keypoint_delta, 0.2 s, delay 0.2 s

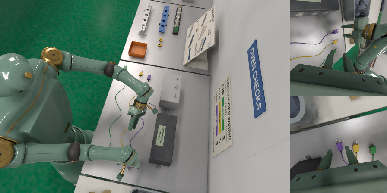R -44 1068 202, 0 100 0, -98 0 19, 42. L -33 963 374, -29 69 -66, -49 -70 -52, 28. Base. Camera 1143, 3 86 51, 100 -4 0

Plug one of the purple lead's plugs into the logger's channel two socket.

R499515501501500499501500499 L500501501500499500500499500 B500500500
